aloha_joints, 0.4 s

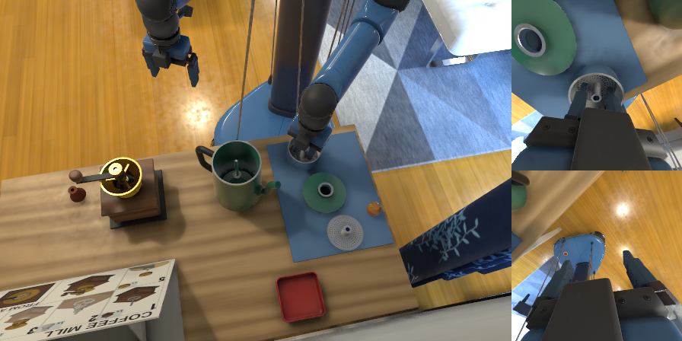R joints 6 -11 121 0 -110 -5, 357 -243 969, 0 0 -100, 0 -100 0, 94. L joints -17 -3 90 0 -87 0, 399 117 839, 0 0 -100, -30 -96 0, 34. Torso joints 817. Base. Camera 897 102 1739, -41 -9 -91, -28 96 2
[-0.303, -0.050, 1.565, -0.003, -1.516, 0.003, 0.36, 0.098, -0.192, 2.113, 0.000, -1.918, -0.094, 1.00, 0.817, 0.000, 0.000, 0.000]

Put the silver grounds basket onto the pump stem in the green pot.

[-0.301, -0.046, 1.541, -0.002, -1.495, 0.001, 0.00, 0.098, -0.192, 2.113, 0.000, -1.918, -0.094, 1.00, 0.817, 0.000, 0.000, 0.000]
